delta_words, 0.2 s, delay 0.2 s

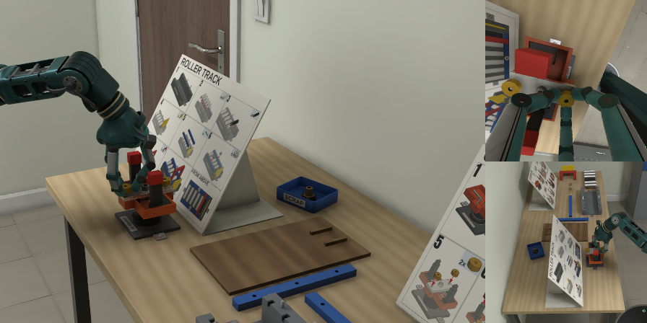R -227 551 1202, -1 100 0, -98 -1 -22, 19, tips 0 -19 152, 16 9 153, -15 9 152. Base. Camera 646, 0 38 92, 100 -1 0

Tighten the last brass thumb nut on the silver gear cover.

R right 0 cw 18 tipright 1 close 15t500514494i483490491m516491491
